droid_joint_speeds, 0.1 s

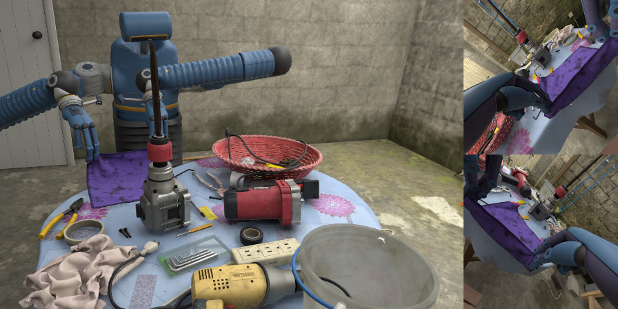R joints 86 53 -51 122 57 -76 39, 756 -205 802, 18 8 -98, 91 36 20, 0, tips 14 33 144, 23 45 143, 6 45 143, -9 36 58. L joints 128 28 -100 121 55 -91 103, 709 -12 802, 21 3 -98, -97 -14 -21, 0, tips 14 -40 143, 26 -44 143, 5 -45 142, -9 -36 57. Torso joints 101. Camera 1753 -85 1203, -88 28 -38, 28 96 4

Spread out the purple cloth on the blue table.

[0.27, -0.28, -0.04, -0.44, 0.16, -0.32, -0.12, 1.00, 0.000, 0.000, 0.000, 0.000, 0.000, 0.000, 0.000, 0.000, 0.000, 0.000, 0.000, 0.000, 0.00, 0.01, 0.14, -0.42, 0.27, 0.10, -0.37, 1.00, 0.000, 0.000, 0.000, 0.000, 0.000, 0.000, 0.000, 0.000, 0.000, 0.000, 0.000, 0.000, -0.001]
